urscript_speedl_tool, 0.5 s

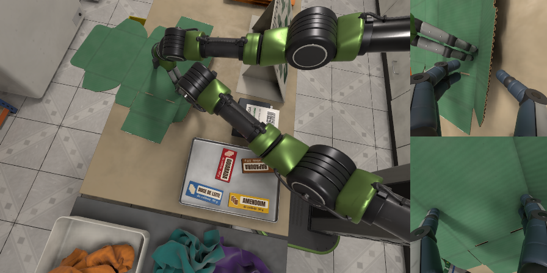R -104 711 497, 0 100 0, 71 0 -70, 126, tips 0 -75 146, 12 74 147, -12 74 147. L -16 669 392, -35 80 49, 80 52 -29, 58, tips 0 38 145, 12 -37 146, -12 -37 147. Base. Camera 727, 5 94 34, 100 -5 0

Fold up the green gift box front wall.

speedl(in_tool([0.000, 0.000, 0.000, 0.00, 0.00, 0.00]), a=5) # right
rq_move(18) # right
set_thumb([0.000, 0.000, 0.000]) # right
set_index([0.000, 0.000, 0.000]) # right
set_middle([0.000, 0.000, 0.000]) # right
speedl(in_tool([-0.001, 0.000, -0.001, 0.02, 0.00, 0.01]), a=5) # left
rq_move(172) # left
set_thumb([0.000, -0.015, 0.000]) # left
set_index([0.000, 0.014, 0.000]) # left
set_middle([0.000, 0.014, 0.000]) # left
set_base([0.000, 0.000, 0.000])
